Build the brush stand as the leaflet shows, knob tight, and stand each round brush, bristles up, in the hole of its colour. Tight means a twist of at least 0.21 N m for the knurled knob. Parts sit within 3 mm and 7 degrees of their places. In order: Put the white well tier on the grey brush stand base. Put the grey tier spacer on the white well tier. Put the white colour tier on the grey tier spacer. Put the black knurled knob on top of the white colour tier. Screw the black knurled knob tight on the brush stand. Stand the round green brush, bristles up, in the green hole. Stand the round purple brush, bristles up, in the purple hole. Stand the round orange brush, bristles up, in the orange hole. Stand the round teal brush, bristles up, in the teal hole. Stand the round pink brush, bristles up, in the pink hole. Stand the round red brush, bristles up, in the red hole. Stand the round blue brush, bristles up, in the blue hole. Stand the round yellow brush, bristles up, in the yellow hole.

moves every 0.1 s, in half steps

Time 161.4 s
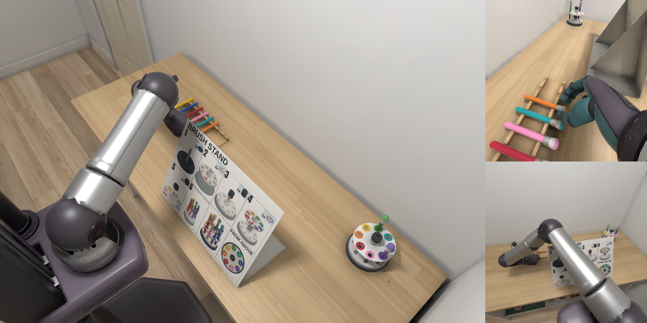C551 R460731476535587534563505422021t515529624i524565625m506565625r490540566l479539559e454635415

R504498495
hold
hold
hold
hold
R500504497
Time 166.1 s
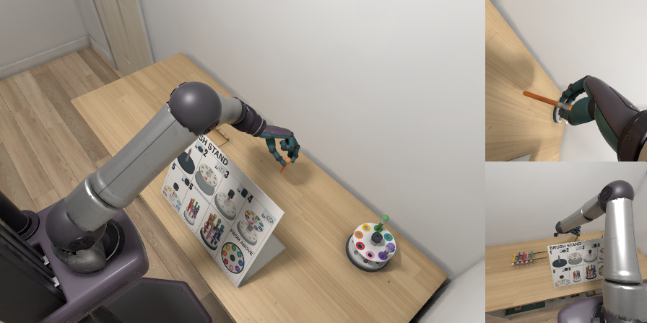C551 R543705417537574444587494549011t515534624i524559625m506560625r490542556l478542551e483606370

R622464385466424501500e505448380
R621464382472422500500e502454378
R618464380474422497500e498462375
R617466376480422496500e503476363
R615470372484422495500e510498338
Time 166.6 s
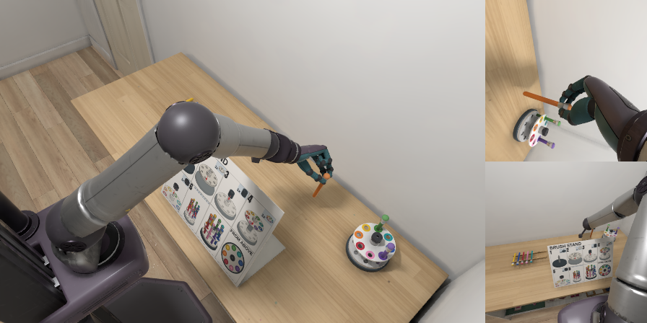C551 R567698395564564457552506585011t515534624i524559625m506560625r490542556l478542551e483597347

R609474369489422494500e521532303
R599480372496426492500
R591482375503432490500
R581486385509440489500
R569490399512450489500
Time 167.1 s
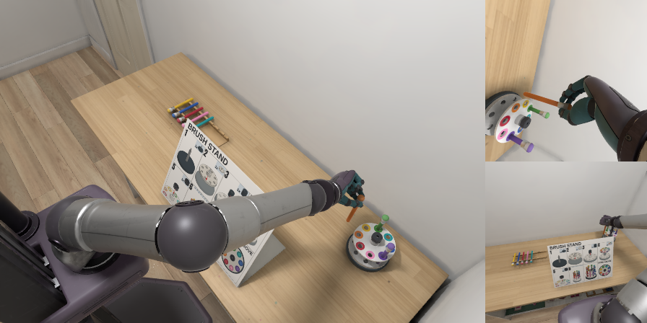C551 R586695374580560490508507599011t515534624i524559625m506560625r490542556l478542551e487609308

R550498422512464492500
R532502448508478494500
R516502474
hold
hold
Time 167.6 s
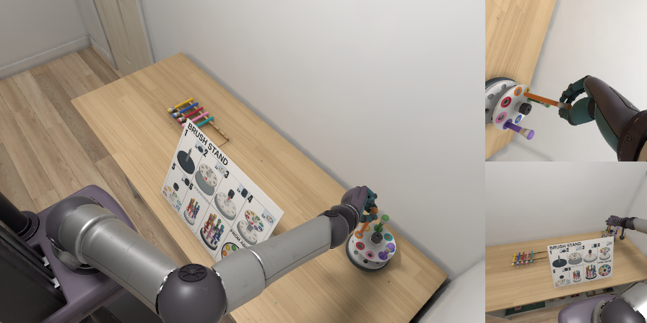C551 R591695367582557502495503600011t515534624i524559625m506560625r490542556l478542551e486626291

R498498499503500500500
hold
hold
hold
hold
R494500501
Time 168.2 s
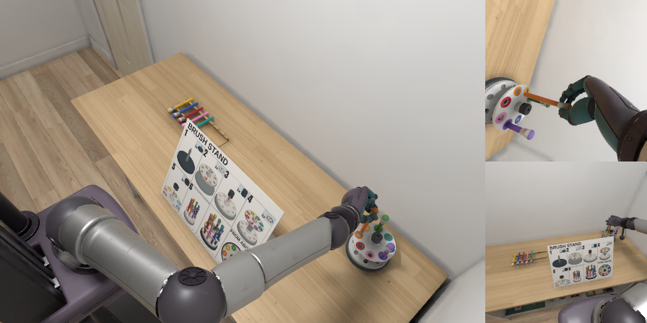C551 R591695366582557503495502600011t515534624i524559625m506560625r490542556l478542551e486627290

R494502501
R492506501499500502500
R493510502
R493512502
R494514501
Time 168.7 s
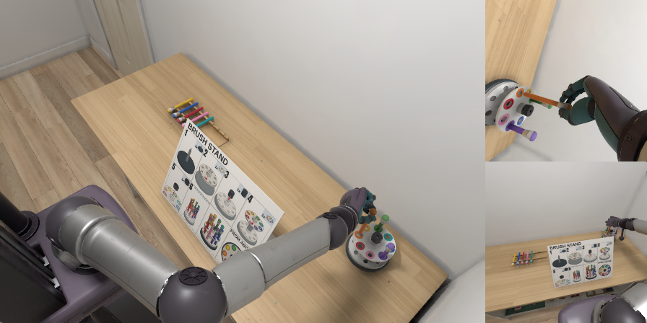C551 R591697367582558503495502600011t515534624i524559625m506560625r490542556l478542551e487627290

R496514499
R496514499
R497514500i498492497m500491496r500501500
R497514500
R497514500
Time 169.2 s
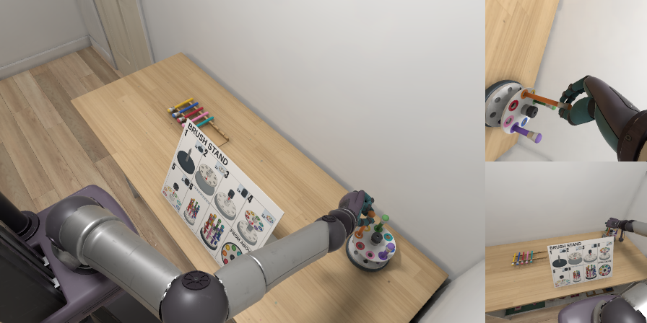C551 R590700366582558503495502600011t515534624i523559625m506560625r490543556l478542551e487630290

R497514500
R497514500
R497514500
R497514500
R496514499
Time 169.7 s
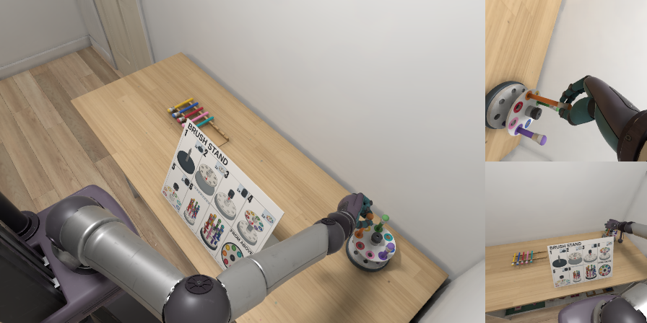C551 R590703366582558503495502600011t515534624i523559625m506560625r490543556l478542551e488632289

R496514499
R496514499
R497514500
R497514500
R497514500
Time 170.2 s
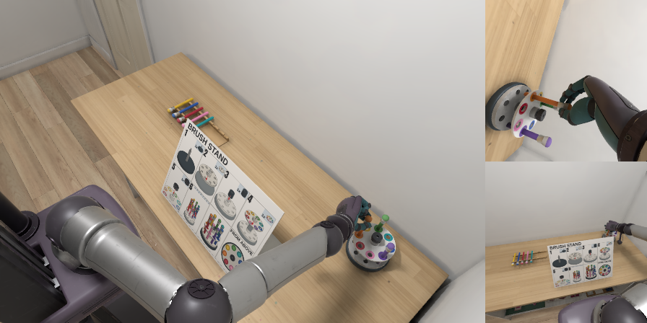C551 R590706366582558503495502600011t515534624i523559625m506560625r490543556l478542551e488635289

R497516500
R497516500
R497514500
R496514499
R496514499
